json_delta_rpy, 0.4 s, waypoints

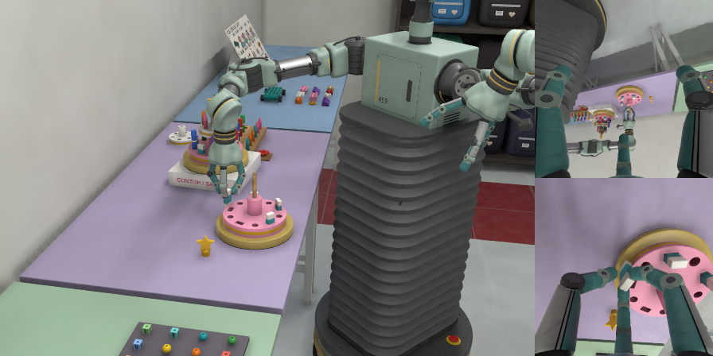R 589 -143 90, 0 0 -100, -34 94 0, 20, tips 0 -19 146, 16 8 146, -15 8 146. L 324 380 341, 17 -39 -91, 61 76 -22, 142, tips 0 82 147, 71 -41 147, -71 -41 147. Base. Camera 1384 1116 831, -54 -73 -43, -80 59 1

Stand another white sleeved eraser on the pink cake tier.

{"right": {"position": {"x": 3.9, "y": 12.4, "z": 20.7}, "rotation": {"roll": 0.0, "pitch": 0.0, "yaw": 6.6}, "grip": 0.13, "thumb": {"thumb_x": 0.0, "thumb_y": 0.1, "thumb_z": 0.0}, "index": {"index_x": -2.0, "index_y": 0.0, "index_z": 0.0}, "middle": {"middle_x": 1.4, "middle_y": -0.1, "middle_z": -0.2}}, "left": {"position": {"x": 0.0, "y": 0.0, "z": 0.1}}}
